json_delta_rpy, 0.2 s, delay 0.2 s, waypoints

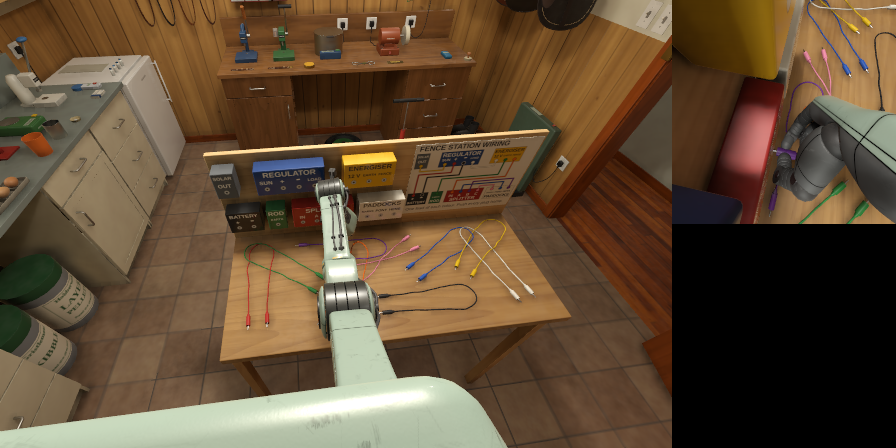R 103 765 102, -44 44 -78, 83 -14 -54, 0, tips 21 41 128, 25 66 131, 8 54 76, -13 52 67. Base. Head 83 48. Camera 39 77 874, 8 66 -74, 99 -12 0

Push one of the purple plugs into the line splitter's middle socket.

{"arm": {"position": {"x": 0.6, "y": 5.1, "z": -0.2}, "rotation": {"roll": 0.0, "pitch": 0.0, "yaw": 0.4}, "thumb": {"thumb_x": 2.6, "thumb_y": 6.7, "thumb_z": -2.7}, "index": {"index_x": 1.0, "index_y": -7.0, "index_z": -4.0}, "middle": {"middle_x": 0.0, "middle_y": 0.0, "middle_z": -0.1}, "ring": {"ring_x": 0.0, "ring_y": 0.0, "ring_z": -0.1}}}
